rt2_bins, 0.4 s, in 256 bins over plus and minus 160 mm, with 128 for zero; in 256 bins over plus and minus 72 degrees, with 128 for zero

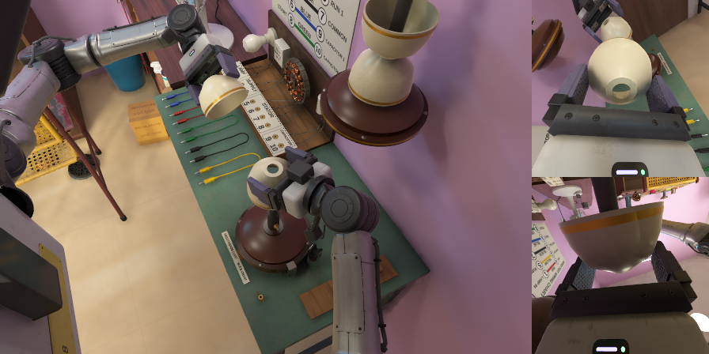R 481 101 312, -33 90 -30, -94 -34 0, 89. L 460 342 334, 0 -97 -26, -68 19 -70, 90. Base. Camera 309 -250 866, 23 52 -83, 90 -43 -2

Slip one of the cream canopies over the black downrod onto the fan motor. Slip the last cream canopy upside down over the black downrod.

0 128 128 115 128 128 128 41 128 128 128 128 128 128 37 128 128 128
